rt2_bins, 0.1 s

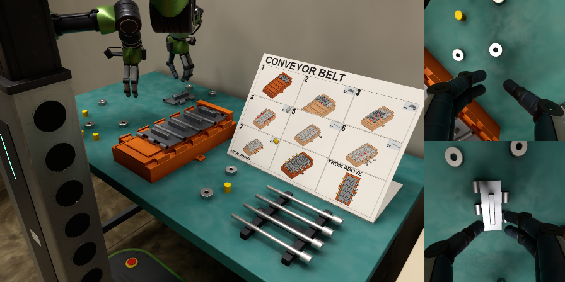R 496 169 938, 1 -6 -100, 3 -100 6, 28, tips 0 -23 145, 12 22 147, -12 22 147. L 258 139 957, -17 -7 -98, 72 67 -17, 24, tips 0 22 146, 12 -20 147, -12 -20 146. Base. Camera -366 -756 1379, 65 58 -50, 67 -75 0

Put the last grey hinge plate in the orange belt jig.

0 129 128 126 128 129 126 199 128 128 128 128 128 128 128 128 128 128 128 128 128 128 128 207 128 128 128 128 128 128 128 128 128 128 128 128
